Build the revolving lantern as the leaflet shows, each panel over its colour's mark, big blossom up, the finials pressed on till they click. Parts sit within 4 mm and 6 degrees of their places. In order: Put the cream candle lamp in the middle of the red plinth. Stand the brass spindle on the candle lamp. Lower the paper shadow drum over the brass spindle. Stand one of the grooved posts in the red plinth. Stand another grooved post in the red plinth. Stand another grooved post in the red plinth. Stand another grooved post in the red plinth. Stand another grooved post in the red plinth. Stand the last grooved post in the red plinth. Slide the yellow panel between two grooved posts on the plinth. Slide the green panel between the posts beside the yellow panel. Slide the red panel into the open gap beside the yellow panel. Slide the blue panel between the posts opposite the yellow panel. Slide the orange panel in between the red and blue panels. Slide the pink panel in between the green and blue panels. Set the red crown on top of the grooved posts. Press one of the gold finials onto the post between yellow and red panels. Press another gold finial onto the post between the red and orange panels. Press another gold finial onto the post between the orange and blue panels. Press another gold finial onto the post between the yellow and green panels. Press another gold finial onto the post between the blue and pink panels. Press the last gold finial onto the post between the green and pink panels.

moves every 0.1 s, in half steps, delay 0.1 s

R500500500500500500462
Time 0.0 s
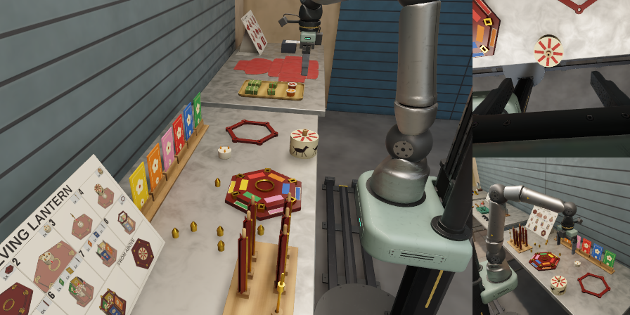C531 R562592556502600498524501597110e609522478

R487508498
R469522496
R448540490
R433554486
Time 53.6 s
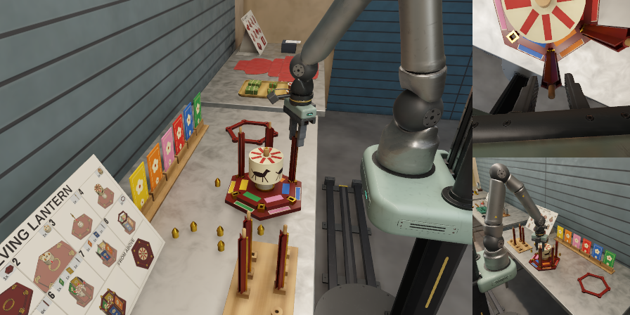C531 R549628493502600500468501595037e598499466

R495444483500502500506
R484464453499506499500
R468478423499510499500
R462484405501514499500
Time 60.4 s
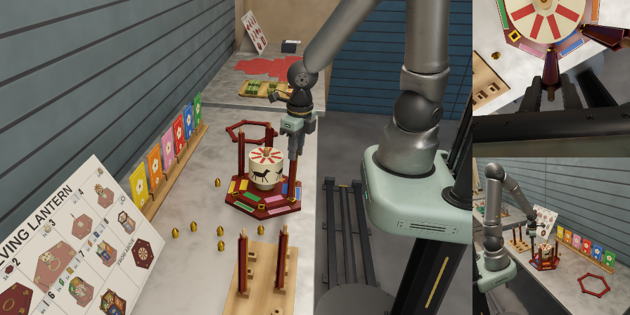C531 R545628469501600497566502575026e599499459

R501514499
hold
hold
R500504500
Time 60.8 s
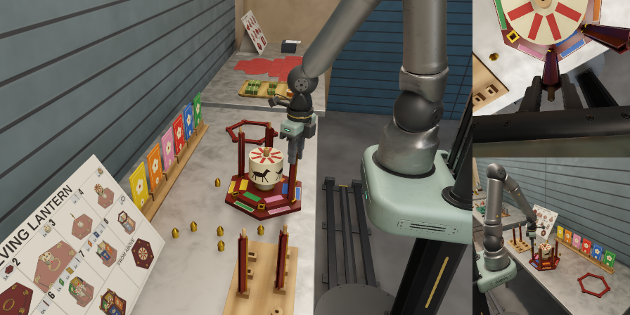C531 R546630469501600497566502575026e597500458

hold
R500504500500500500515
R500504500500500500511
hold
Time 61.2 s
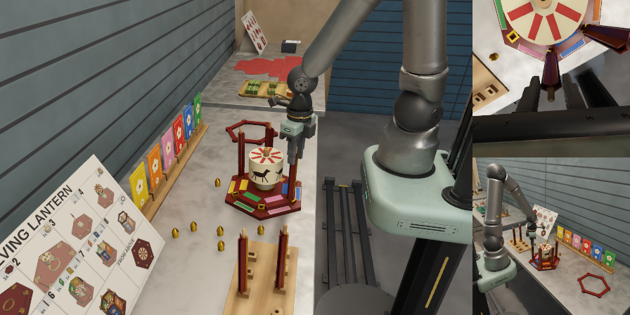C531 R546631469501600497566502575041e597500458

hold
R501494501
R501476501
R503456500
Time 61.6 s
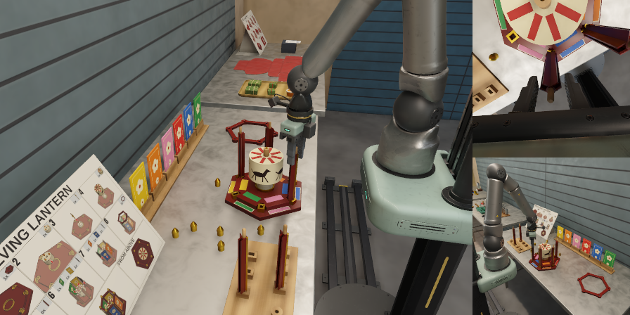C531 R546630469501600497566502575037e597500458

R501440499
R496434493500500500506
R491452457500496500500
R484476417500488500500
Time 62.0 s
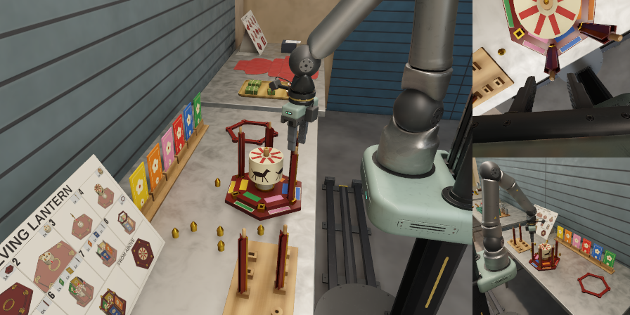C531 R545617467501600496565502576043e609497465

R478488390501484499500
R476490381501480499500
R473488378500478500500
R474488380497476500500e474508448
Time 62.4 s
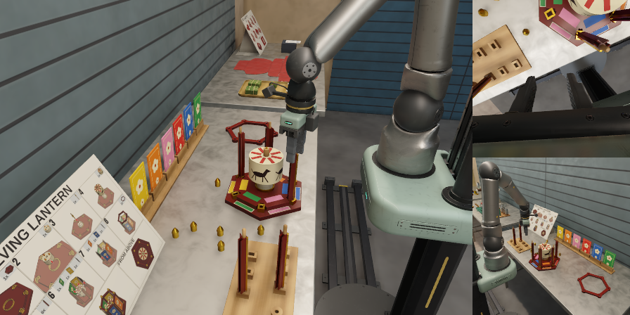C531 R540614443502600498555501584043e607498460

R476492381497476500500e473512444
R477496380500476500500
R473500378500476500500
R472504377500478500500
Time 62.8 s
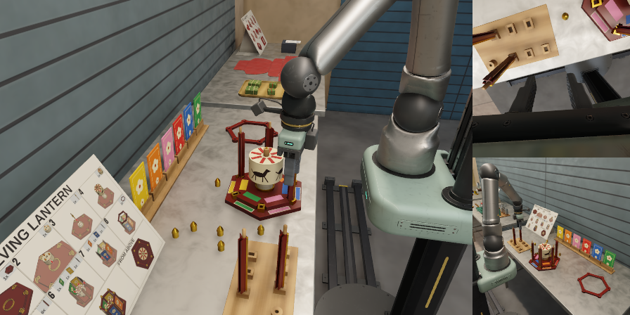C531 R535612417502600498539501592043e601500448

R477510388499480501500
R483514404499484501500
R486514429499490501500
R488514451500494500500
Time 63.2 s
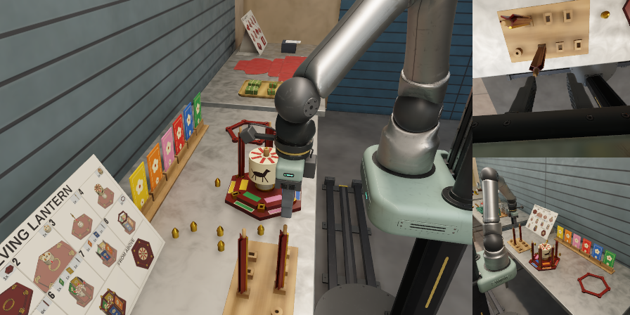C531 R530614394502600499526501597043e593506434

R494508476
hold
hold
hold
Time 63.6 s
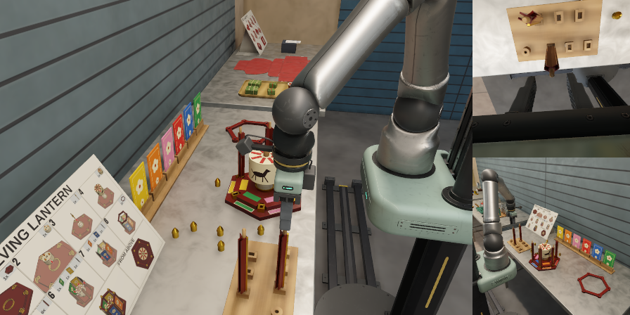C531 R529616389502600499524501597043e591509430

hold
hold
R500522503499498501500
R500544503
R500556503
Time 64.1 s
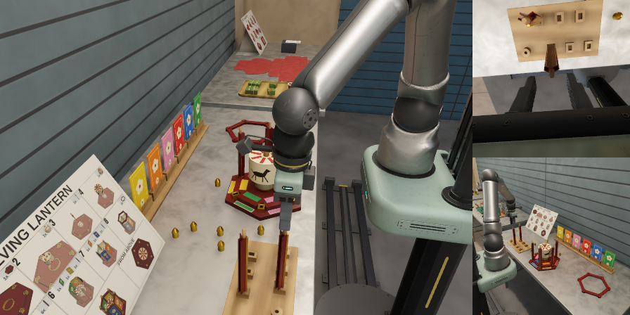C531 R529618390502600498523501597043e590509430

R501556501
R501546499
R501532499e491512481
R500516500e498506489
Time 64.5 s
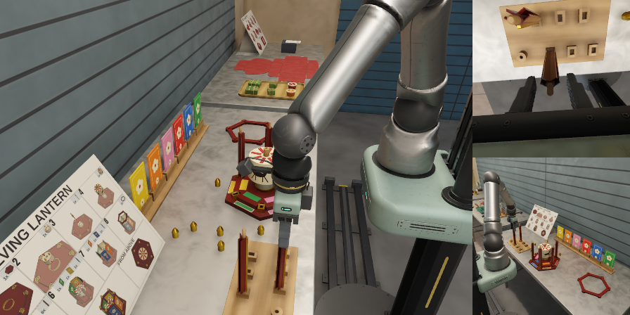C531 R529629390502600498523501597043e586512426

Re500502497
R500500500
R501500499500500500460
R501500499500500500460
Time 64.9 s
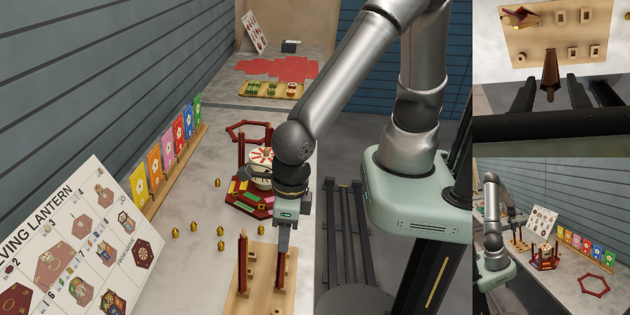C531 R529631390502600498523501597043e586513424

R500500500500500500466
hold
R500498500
R497486500
R496472498
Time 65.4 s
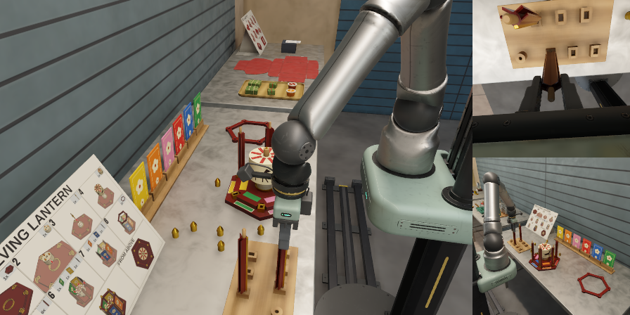C531 R529631390502600498523501597026e586513424

R497466497
R499468499
R500480500
hold
